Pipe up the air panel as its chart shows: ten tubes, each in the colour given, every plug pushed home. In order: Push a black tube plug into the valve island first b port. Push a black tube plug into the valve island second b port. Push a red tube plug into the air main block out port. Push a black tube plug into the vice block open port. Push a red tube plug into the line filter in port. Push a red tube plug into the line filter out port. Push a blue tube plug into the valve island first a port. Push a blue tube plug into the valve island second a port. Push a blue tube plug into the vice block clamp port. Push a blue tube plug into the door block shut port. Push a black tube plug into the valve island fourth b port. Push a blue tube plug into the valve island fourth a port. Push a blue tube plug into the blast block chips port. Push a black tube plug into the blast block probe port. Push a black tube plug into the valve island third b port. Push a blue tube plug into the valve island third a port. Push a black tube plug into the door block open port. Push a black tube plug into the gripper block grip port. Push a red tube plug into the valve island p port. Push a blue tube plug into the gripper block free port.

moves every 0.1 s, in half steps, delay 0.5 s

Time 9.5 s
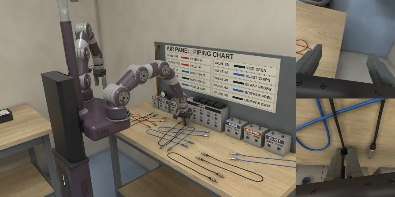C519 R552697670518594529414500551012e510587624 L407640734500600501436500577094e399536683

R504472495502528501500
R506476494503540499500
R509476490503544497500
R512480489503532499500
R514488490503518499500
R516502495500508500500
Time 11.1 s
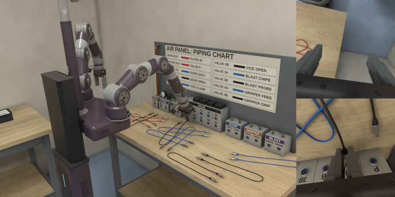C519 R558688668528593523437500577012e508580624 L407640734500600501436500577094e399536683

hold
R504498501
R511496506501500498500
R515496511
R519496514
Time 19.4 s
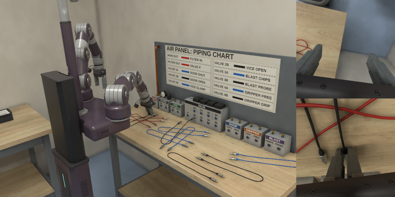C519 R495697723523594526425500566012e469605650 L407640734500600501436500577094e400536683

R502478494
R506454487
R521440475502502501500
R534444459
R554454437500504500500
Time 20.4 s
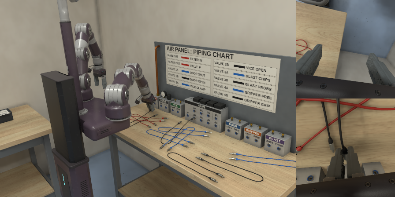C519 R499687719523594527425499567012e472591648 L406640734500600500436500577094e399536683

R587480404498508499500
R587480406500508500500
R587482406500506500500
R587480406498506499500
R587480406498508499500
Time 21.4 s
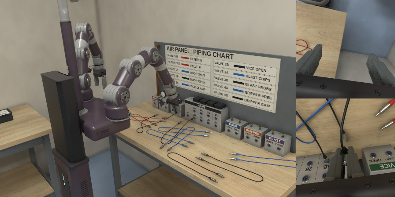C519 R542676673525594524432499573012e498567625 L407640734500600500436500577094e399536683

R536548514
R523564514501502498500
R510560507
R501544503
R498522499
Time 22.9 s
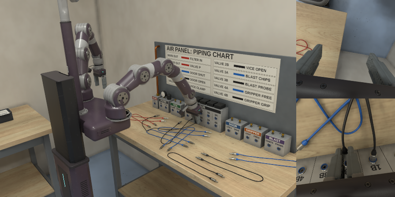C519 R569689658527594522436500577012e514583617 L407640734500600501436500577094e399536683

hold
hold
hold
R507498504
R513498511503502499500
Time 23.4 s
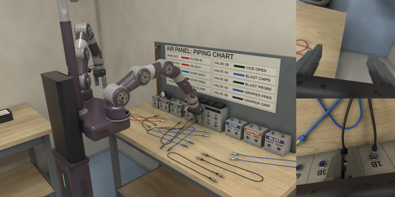C519 R571688660526594521437500577012e515585618 L406640734500600501436500577094e399536683

R519498514
R522496517504500495500
hold
hold
R510496507503500497500
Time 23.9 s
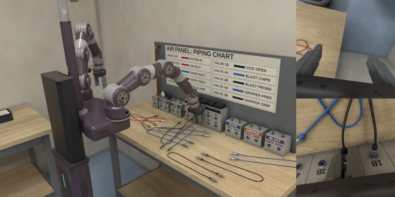C519 R572688660526594521437500577012e515586618 L406640734500600501436500577094e399536683

R505496504
R500498500503500499500
R497498497
hold
R497498497500500500500
hold
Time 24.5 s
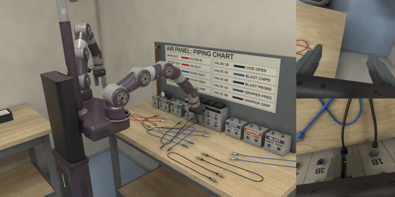C519 R573688661526594521437500578012e516588619 L406640734500600501436500577094e400536683

hold
R497498497500498500520 L523508486501504498460
R495494496 L550518474501508498460
R489478488500502500500 L580528461503514497460
R484462478500506500500 L601536453504518495478
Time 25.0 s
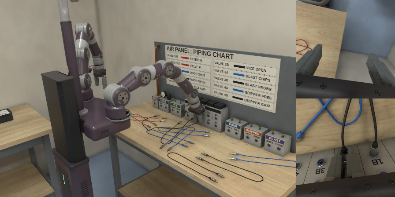C519 R573688661526594522437500578012e516586618 L407640734500600501436500577094e399536683

R478454464499516502500 L612542446504522493500
R474454450499528502500 L614542446506526489500
R471458432499542504500 L614542446504530489500
R470464417498554506500 L615542444504532489500
R471470409496564505500 L615542444504534487500
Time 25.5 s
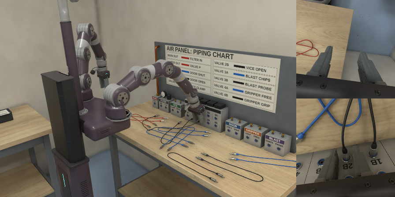C519 R572687661526594521437500578032e515584618 L416644730501600502440500580053e404536683

R471474407496570505500e483458476 L615542444502534486500
R471476409498570506500e487462475 L614542446502534486500
R471478409498570506500 L614544446502534486500
R468478404498572506500 L616542447500532485500
R468476404498570506500 L614542446500532485500
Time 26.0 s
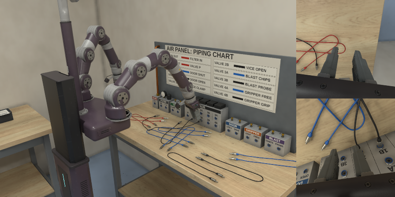C519 R565676646530595513463499593032e510568612 L447655717508600504461499592032e420541682

R467476405501562504500 L614542446500530487500
R469478414501552504500 L613542448499526489500
R474482431499536504500 L608542451499522489500
R482488452497522501500 L594544457499520489500
R489492475 L564542470499514491500
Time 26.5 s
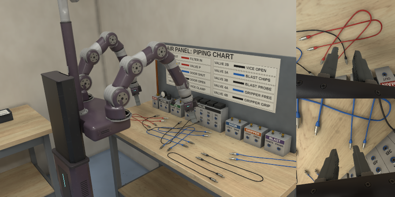C519 R558670623528596494524499597032e505558604 L477667703519598502490500600032e438551680

R494496492499504502500 L534534486
L513518494499504496500
hold
L500498500
hold
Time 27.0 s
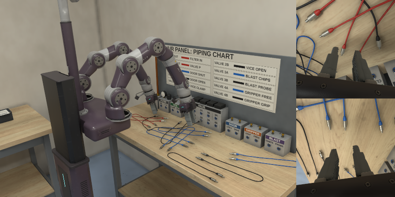C519 R551665603521597485561499580032e502551595 L505680690527596497513500599032e454567675

hold
hold
R497498501
R496496501 L496498501
R496496501
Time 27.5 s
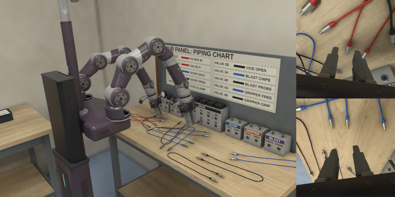C519 R551665602520597484562500579032e502551595 L510684688529596495517500599032e457572674

hold
hold
L498498499
L502506501
L510522503500502500500
L515534505
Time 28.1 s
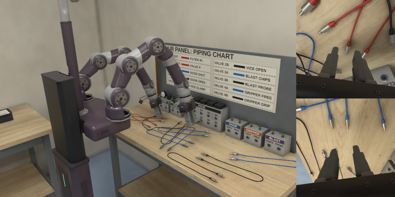C519 R551664603520597484562500579032e502551595 L510684688529596495517500599032e457572674

L515536505500502500500
L510532503
L504524501
L500516500
hold
hold
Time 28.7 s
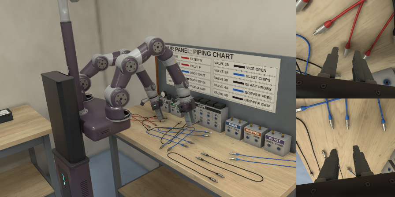C519 R551664603520597484562500579032e502551595 L512690689528596495518500598032e459577675

hold
hold
L496502499
L498504499
L498498499
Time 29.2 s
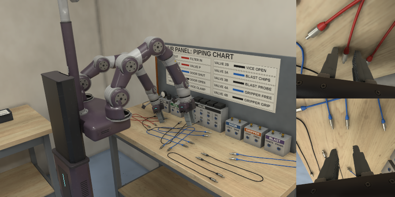C519 R551664603520597484562500579032e502551595 L514695689529596495518500598032e461583676

hold
hold
hold
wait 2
L491498501
L489498503
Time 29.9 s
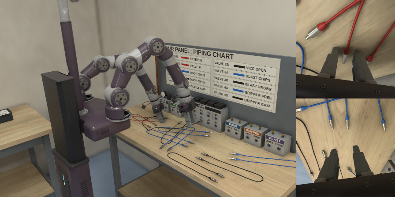C519 R551665603519597484562500579032e502551595 L514695689528596495518500598032e461583676

L491498501
hold
L496498499
hold
L498498499500500500468
hold
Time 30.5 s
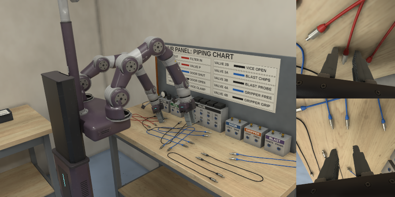C519 R551665603519597484562500579032e502551595 L513695690529596495518500598032e461582676

hold
hold
hold
hold
L495474503
L493452508500496500500
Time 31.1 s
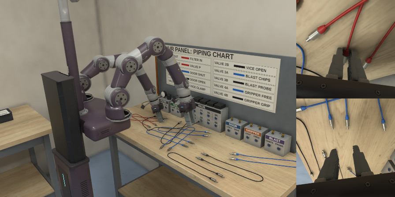C519 R551664603520597484562500579032e502551595 L512695690528596495518500598012e461582676

L488446524500490500500
L481454540500482500500
L470466568500468500500
L462478591500456500500
L455488607500446500500
L448494616502438501500
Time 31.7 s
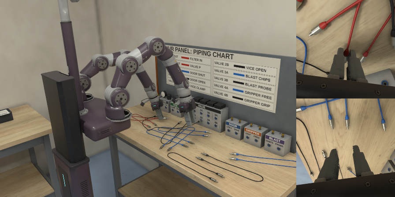C519 R551665603519597484562500579032e502551595 L512688691529596495516500599012e459578676

L446498615502438501500
L450500610502442501500
L461504597502454501500
L470508581502466501500
L482516568502476501500
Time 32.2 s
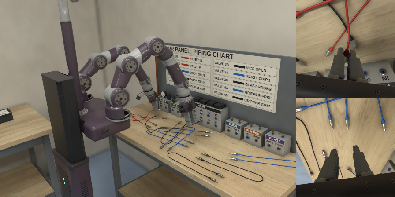C519 R551665603519597484562500579032e502551595 L503682713529596505479501598012e452572684

L495524555502486501500
L505526537
L510524522
L508514509501498498500
hold
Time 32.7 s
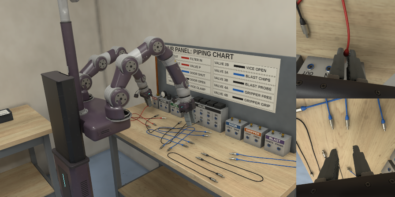C519 R551664603520597484562500579032e502551595 L492683739524596517441501581012e446575696

hold
hold
hold
hold
L496494505
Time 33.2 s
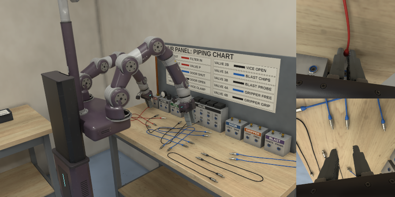C519 R551664603520597484562500579032e502551595 L494689746523596518437500577012e447584700

L497488510502500501500
L509488518
L522490524
L520496521
L515498513
L510498509
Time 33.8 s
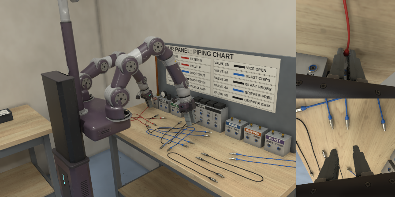C519 R551664603520597484562500579032e502551595 L494688747523596518437500577012e447584700

L515496513
hold
L515496513
hold
hold
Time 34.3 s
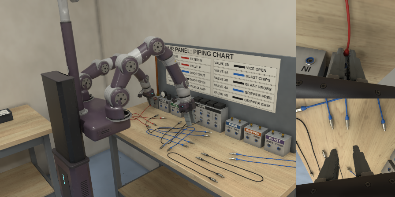C519 R550664603520597484562500579032e502551595 L497687751521596518437500577012e447588701

L504494506
L498494499
L497494497
hold
hold
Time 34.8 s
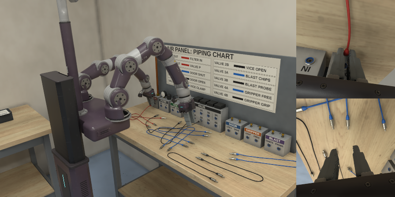C519 R550664602520597484562500579032e502551595 L497687751521596517437500578012e448590701

hold
hold
hold
hold
hold
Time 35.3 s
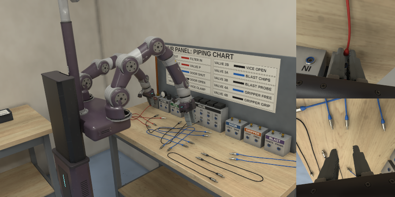C519 R551664603520597484562500579032e502551595 L497687751522596519437500578012e447587701

L497498497
hold
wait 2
L500498500
L501498503
L503498503
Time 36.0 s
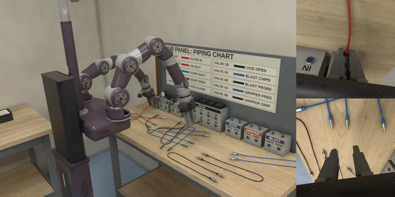C519 R551664603520597484562500579032e502551595 L497687751523596519437500577012e447587701

L503498503
hold
hold
hold
hold
hold
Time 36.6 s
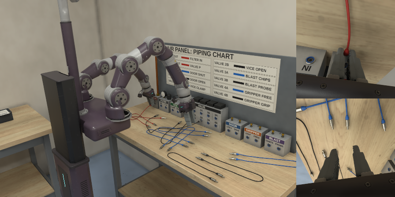C519 R550664603520597484562500579032e502551595 L497687751522596518437500578012e447588701

L503498505
hold
L503496503
L506494502
L506496502
hold
L506496502
L506498500
L506498502
L505500504
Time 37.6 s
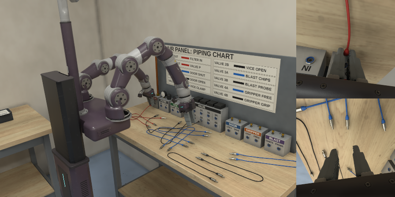C519 R551664603520597484562500579032e502551595 L497687751522596518437500577012e448588701

L503496505
L502496507
L499496508
L499494510503500499500
L501492509
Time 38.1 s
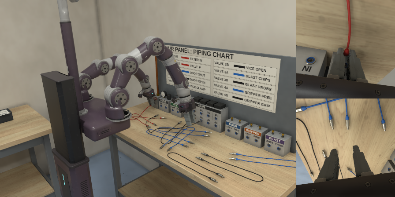C519 R550664603520597484562500579032e502551595 L497687751522596519437500577012e448588701

hold
L503490505
L505490504
L506490502
L503496503
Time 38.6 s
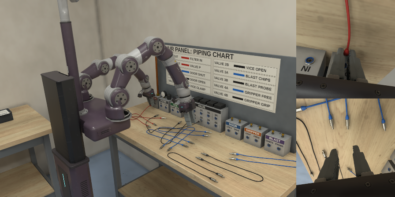C519 R551664603520597484562500579032e502551595 L497687751522596518437500578012e447589701

hold
L501496503
L503496503500500500500
hold
L503496503500500500500
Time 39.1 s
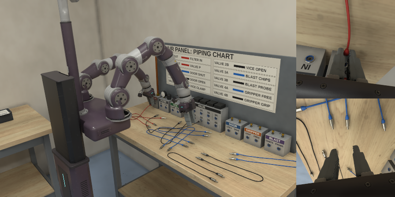C519 R551664603520597484562500579032e502551595 L497686752522596518437499578012e447588701

L505498504
L504498506500500500500
L503498503
L503498503498500499500
hold
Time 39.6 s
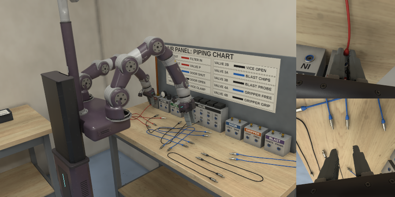C519 R550664603520597484562500579032e502551595 L498686752521596518437499578012e448589701

L503498503500500500500
L505498504
L505498504500500500500
L505500504
L506500506
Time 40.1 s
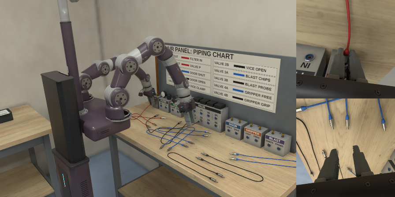C519 R550664603520597484562500579032e502551595 L498686752520597516437500578012e448591702

L506498506500500500500
L505498504
L505498504500500500500
hold
L505498504500500500500
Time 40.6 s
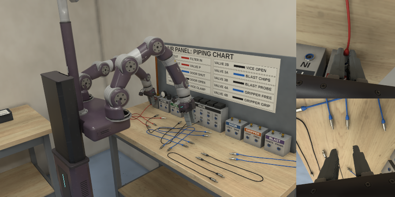C519 R550664603520597484562500579032e502551595 L498686752519597515438500578012e448592702

L500498500500500500500
hold
hold
hold
hold
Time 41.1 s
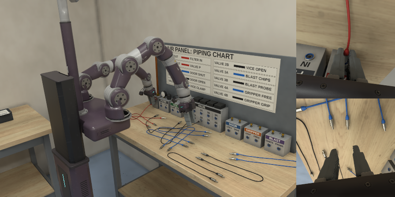C519 R550664603520597484562500579032e502551595 L498686752518597514437500578012e448593702

L508500507504500495500
L517500512507498492500
L522498517
L524498518506500494500
L520496517
L517496514
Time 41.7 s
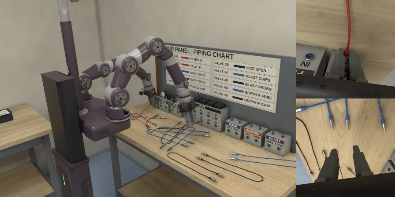C519 R551664603520597484562500579032e502551595 L498686752517598513437500578012e448593702

L510496509503500497500
L504498506
L501498503503500499500
L498498499
L499498497501500498500
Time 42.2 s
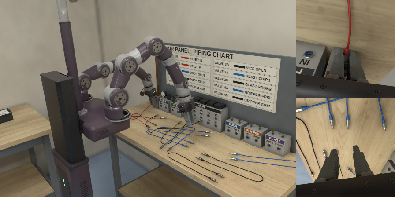C519 R550664602520597484562500579032e502551595 L500686754519597516437500578012e449595702

hold
hold
hold
L495498496
L493498496
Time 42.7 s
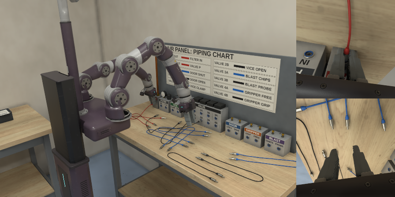C519 R551665603520597484562500579032e502551595 L500686754519597516437500578012e449594702

hold
hold
L497496497500500500500
hold
hold
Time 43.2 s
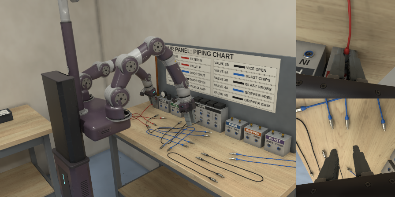C519 R551664603520597484562500579032e502551595 L500686754520597516437500578012e448593702

hold
L496496499500500500520
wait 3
L499498497
L490486491
L483472482499500502500
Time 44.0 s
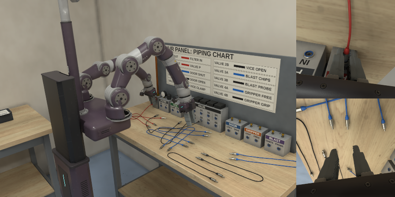C519 R551664603520597484562500579032e502551595 L500686754520597516437500578028e448592702

L480464470499502502500
L483466461500504500500
L491472451501506498500
L497482442500506500500
L504490430500508500500
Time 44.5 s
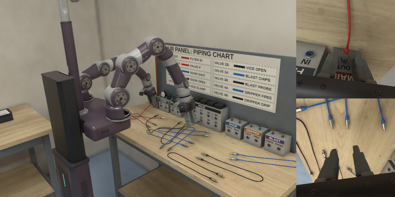C519 R551665603519597484562500579032e502551595 L499684753520597516437500578032e448591702

L506498416501512498500
L509506400501516498500
L511510392501516498500
L511514401501514498500
L509516419501510498500
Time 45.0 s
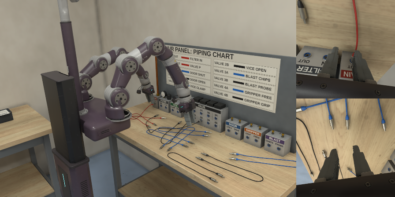C519 R551664603520597484562500579032e502551595 L496678741521596516440500580032e447577696

L505522445499508497500
L502524469
L500516487
L499506497
L498500499
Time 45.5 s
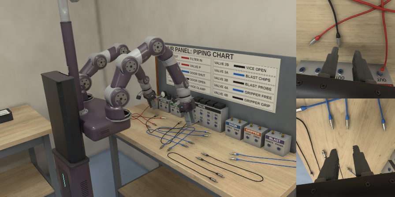C519 R551664602520597484562500579032e502551595 L500680715525596515451499587032e451569685

hold
hold
L501506504500492500500
L505516510500480500500
L508524513502472501500
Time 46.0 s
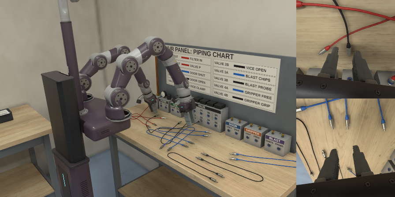C519 R551664603520597484562500579032e502551595 L501685710526596514453500588032e454571682

L506526513502468501500
L503524509500476500500
L502520507501486498500
L501516504
L501514503500498500500
